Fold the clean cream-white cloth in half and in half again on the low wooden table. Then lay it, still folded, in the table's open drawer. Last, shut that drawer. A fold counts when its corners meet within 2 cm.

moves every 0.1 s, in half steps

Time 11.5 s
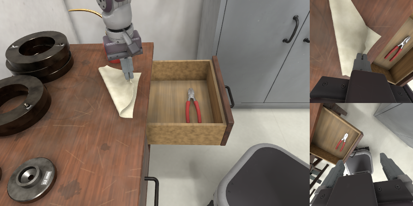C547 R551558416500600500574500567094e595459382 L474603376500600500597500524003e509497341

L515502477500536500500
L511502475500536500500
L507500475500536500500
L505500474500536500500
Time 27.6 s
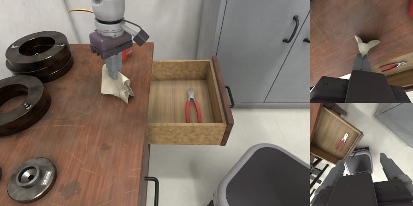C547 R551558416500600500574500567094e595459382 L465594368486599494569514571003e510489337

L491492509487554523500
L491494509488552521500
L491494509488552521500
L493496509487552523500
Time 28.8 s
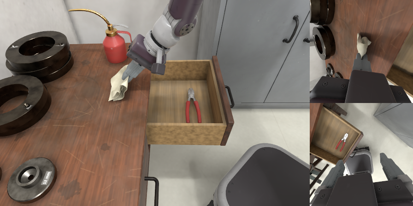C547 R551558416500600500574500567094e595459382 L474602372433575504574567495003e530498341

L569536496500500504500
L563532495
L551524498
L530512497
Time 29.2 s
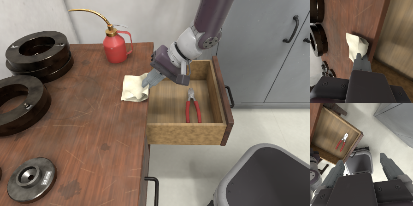C547 R551558416500600500574500567094e595459382 L486609371432573504573568495003e537503344

L512500499500500500527
L504496498
L504494498500500500540
L504492498500500500532
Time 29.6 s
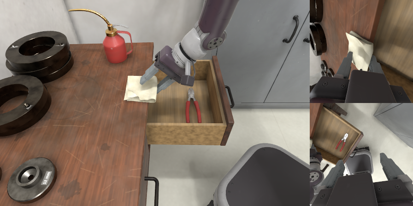C547 R551558416500600500574500567094e595459382 L488609371432573504573568495049e538503345

L506492499500500500540
L506494499
L506494499
hold
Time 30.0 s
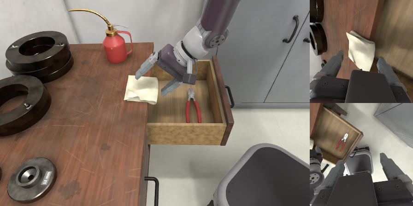C547 R551558416500600500574500567094e595459382 L489608371432573504573568495089e539502344

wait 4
L498498498
hold
hold
hold
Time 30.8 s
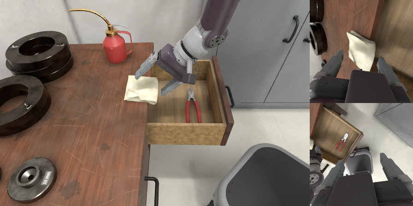C547 R551558416500600500574500567094e595459382 L489608371432573504573568495089e539502344

L496514500502500500497
L490526501
L488522501502500500486
L490510501502500500464
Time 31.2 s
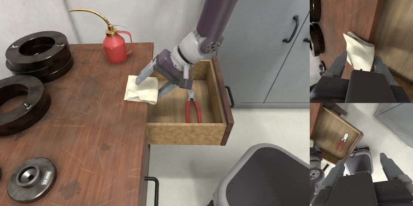C547 R551558416500600500574500567094e595459382 L487612372432573504573568496057e538506345

hold
L502498498500502500478
L506494499
L506494499500500500482
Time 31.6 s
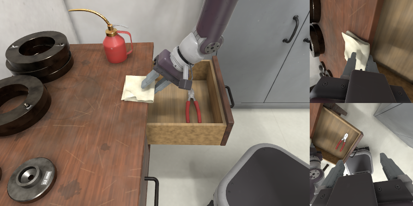C547 R551558416500600500574500567094e595459382 L487612371432573505573568496014e537506344

L504494498
L504492498500500500495
L506492499500500500495
hold
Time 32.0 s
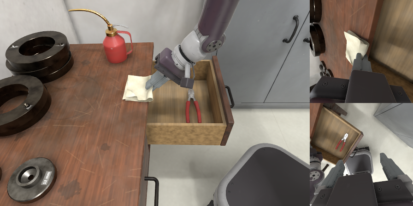C547 R551558416500600500574500567094e595459382 L488611371432573505573568496004e538505344

L502496498
hold
L502498500500500500490
hold
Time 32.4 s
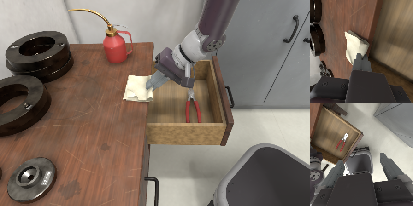C547 R551558416500600500574500567094e595459382 L488610371432573505573568496004e538504344

hold
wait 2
L504472498503494492500
L508446497506488481500
L515430496509484471500
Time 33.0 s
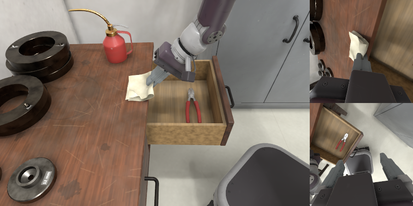C547 R551558416500600500574500567094e595459382 L489605371437578504578563500004e538497343

L521430494512478467500
L523452492513466473500
L521478490510454483500
L521492488508446487500
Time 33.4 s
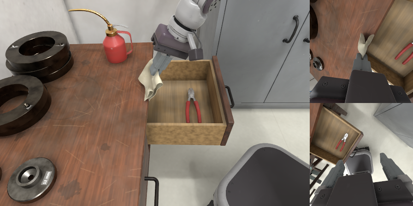C547 R551558416500600500574500567094e595459382 L494595370452588498585547524004e537484341

L526498487508446487500
L530504487509446489500
L530508487509446489500
L528510487509446489500
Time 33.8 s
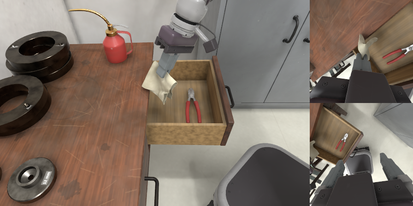C547 R551558416500600500574500567094e595459382 L499596367463592486572538559003e536483343

L526514487509446489500
L524520487507446489500
L519528488508446487500
L513544487508448487500
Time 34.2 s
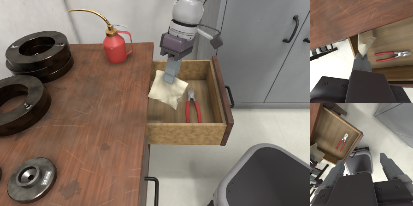C547 R551558416500600500574500567094e595459382 L504600365478595479545529584003e533486345

L506560485507448489500
L502570486507446489500
L497570490507450489500
L493574491503468494500
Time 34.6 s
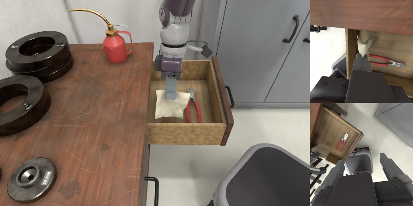C547 R551558416500600500574500567094e595459382 L504615362496597478512522597003e525498346

L492580495498486498500
L493578509496496502500
L495574524496500502500
L499566542498502502500
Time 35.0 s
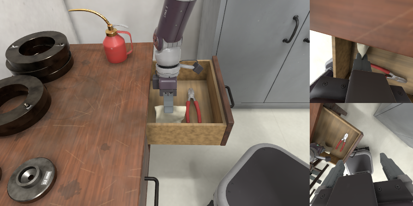C547 R551558416500600500574500567094e595459382 L503632364499597474505526597003e522516350

L500558558
L501548566
L503542567
L504532557
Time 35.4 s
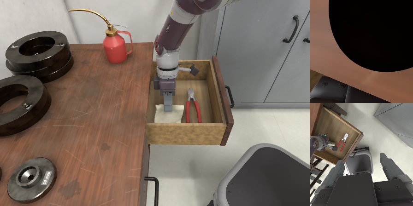C547 R551558416500600500574500567094e595459382 L503643377499596474505526596003e525535354

L501524542
L500510522
L501502508
hold
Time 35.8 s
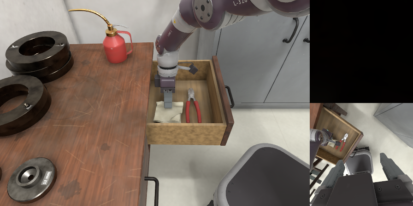C547 R551558416500600500574500567094e595459382 L503647383498597474506526596004e527542354

hold
L502496504500500500510
L503494510500500500524e502508504
Re500504500 L502494514e501508506
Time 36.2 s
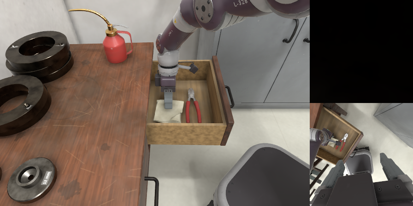C547 R551558416500600500574500567094e595459382 L504646384498597474506526596028e528543354

Re500500500 L500492516500500500516e501508506
Re498498502 L500490514e499506506
Re498498502 L501488510502500500514e497490510
L500470502510500499500e486436515
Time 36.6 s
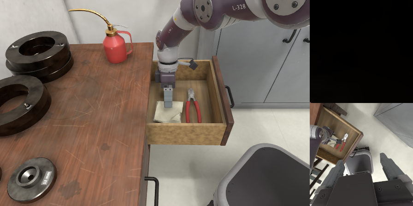C547 R551558416500600500574500567094e595459382 L504645387498597474506526596058e528543356

Re496502504 L501450492520500500512e477390510
L504438478526500499500
L508440467526500499506
L506448466522500498500
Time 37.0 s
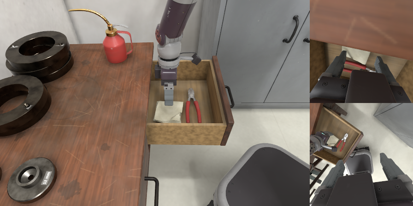C547 R551558416500600500574500567094e594458382 L504634383499600492506508599076e523518356

L505460470518498498500
L504478482
L501492492502500498500
hold
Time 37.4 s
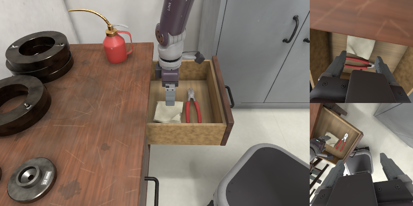C547 R551558416500600500574500567094e594458382 L505628379500600500506500600076e521509353

L500498500
hold
hold
L512470499500500500475
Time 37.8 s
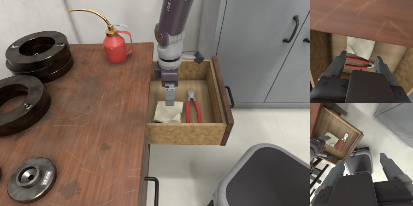C547 R551558416500600500574500567094e594458382 L505628379500600500506500600076e521509353

L526442499500500500460
L548430499500500500460
L568434502500500500475
L588454504
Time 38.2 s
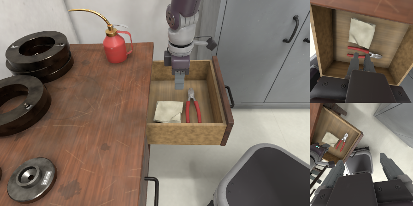C547 R551558416500600500574500567094e594458382 L514616379499600501506499600014e528495353

L602478505498500500496
L610494506
L612498506
L612500506
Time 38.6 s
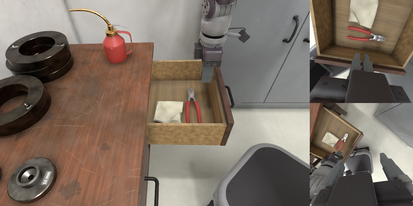C547 R551558416500600500574500567094e594459382 L536613380499600500506500600010e543491357

L614500507500500498496
L614502507
L608510508500500498495
L592536506
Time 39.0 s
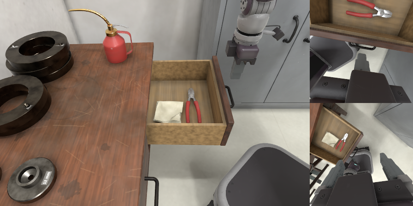C547 R551558416500600500574500567094e594459382 L560614382499600500506500600000e561491359

L570566504
L538586500
L508590499
L490576499
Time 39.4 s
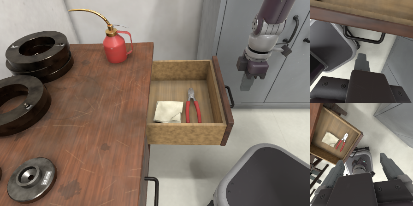C547 R551558416500600500574500567094e594459382 L569631382500600499506501600000e567507364

L480554500502500500500
L470530499502500502500
L462510500501500506500
L452500501501500508500
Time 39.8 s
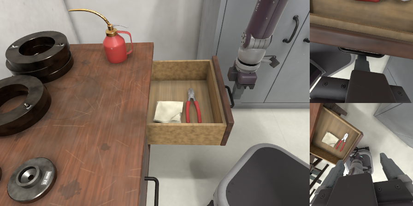C547 R551558416500600500574500567094e594458382 L563638383498600499506501600000e563514365

L437498501503500510500
L427498502503500512500
L419498503500500514500
L413496502500500514500
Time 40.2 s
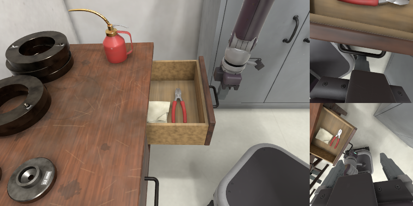C547 R551558416500600500574500567094e594459382 L549639383490600500506500600000e556515362

L411496502500500514500
L413496502500500514500
L413496502500500516500
L415496503500500516500
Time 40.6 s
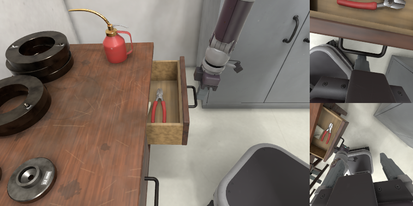C547 R551558416500600500574500567094e594459382 L530639384480598501506500600000e546518359

L413496502500500514500
L419496503502500514500
L425496502500500514500
L437494503501500512500
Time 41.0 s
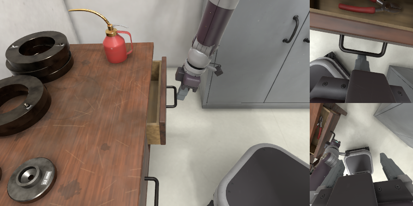C547 R551558416500600500574500567094e594458382 L513639385471596501506500600000e539521356

L447494502501500510500
L460494502501500508500
L472494501
L484496500
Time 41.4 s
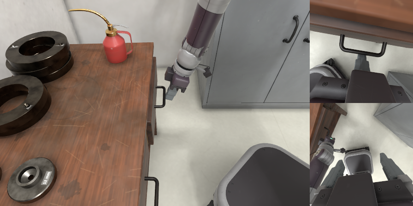C547 R551558416500600500574500567094e594458382 L503638386466594502506500600000e535523355

L494496499500500502500
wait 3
L500496500
hold
L498496500
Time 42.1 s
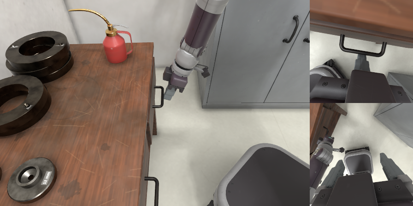C547 R551558416500600500574500567094e594458382 L502638386466594502506500600000e535523355

L498496500
L498496500
L498496500
L496496500
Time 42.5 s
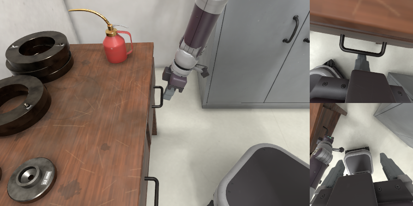C547 R551558416500600500574500567094e594458382 L502638386466594502506500600000e534523355

hold
L498496500
L498496500
L498496500
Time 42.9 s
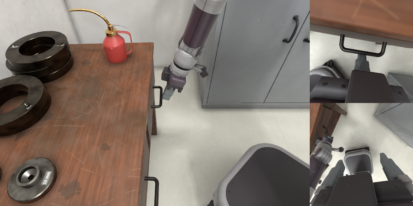C547 R551558416500600500574500567094e594458382 L501638386466594502506500600000e534523355

L498496500
L498496500
L498496500
L496496500
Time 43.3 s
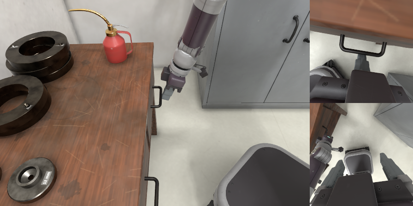C547 R551558416500600500574500567094e594458382 L501638386466594502506500600000e534523355

hold
L500498498
L500498500
hold
hold
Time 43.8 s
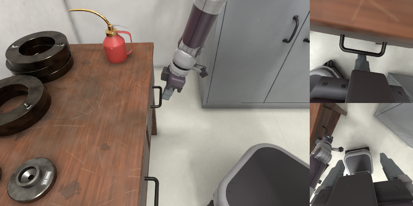C547 R551558416500600500574500567094e594458382 L501638386466594502506500600000e534524355

hold
hold
L524488499500500502511
L549478497500500500530
L561464495501500494500
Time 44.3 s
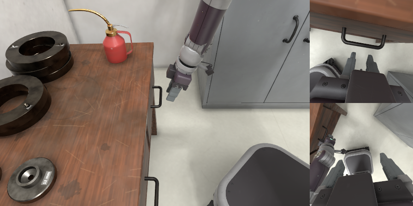C547 R551558416500600500574500567094e594458382 L507635386466594502506500600030e537521355

L559450496500500486522
L551438496499500476500
L543432495498500468518
L535430496498500468500
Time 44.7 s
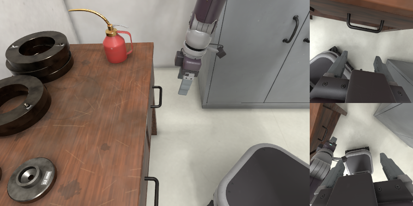C547 R551558416500600500574500567094e594458382 L516622385483598501506500600070e537505356

L529436495497500470510
L525446497499500474500
L520460498498500480500
L512476497499500488500
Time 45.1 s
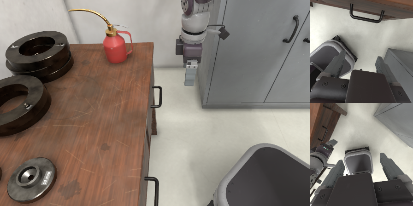C547 R551558416500600500574500567094e594458382 L520612385498600500506500600080e534494355

hold
L504498498
hold
hold
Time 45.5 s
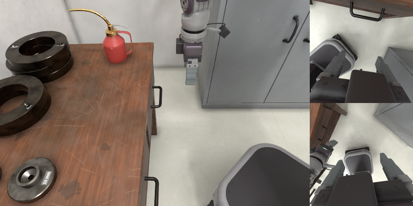C547 R551558416500600500574500567094e594458382 L521611385499600500506500600080e534493354

hold
hold
hold
hold
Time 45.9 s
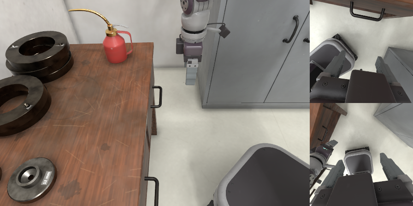C547 R551558416500600500574500567094e594458382 L521611385499600500506500600080e534493354

hold
hold
hold
hold
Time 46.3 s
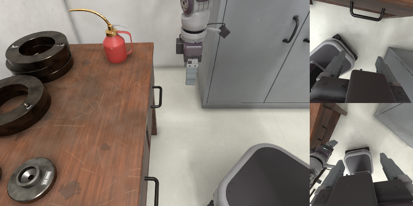C547 R551558416500600500574500567094e594458382 L521611385499600500506500600080e534493354

done
